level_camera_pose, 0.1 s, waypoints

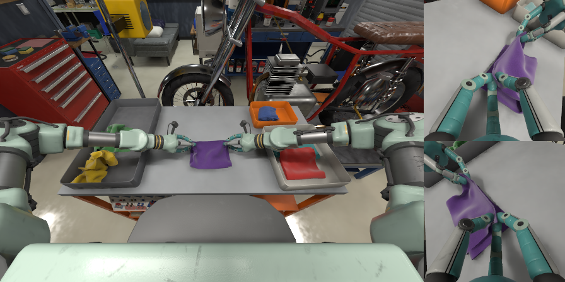R 73 548 407, -77 55 32, 63 62 47, 1, tips 0 -9 148, 8 5 149, 0 6 146. L -96 548 403, 76 55 33, 64 -61 -46, 0, tips 0 9 148, 5 -5 148, -3 -7 148. Base. Head 0 52. Camera 1488, 0 79 61, 100 0 0
R518637352423555532563562547001t500500500i500500500m500500500 L476637351576555533564439454000t500500500i500500500m500500500 B500500500 E500500

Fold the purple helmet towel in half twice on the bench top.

R518640353425559531566562541012t500519489i478487485m514486487 L476639352574559532567438460013t500482490i481513486m518516485 B500501500
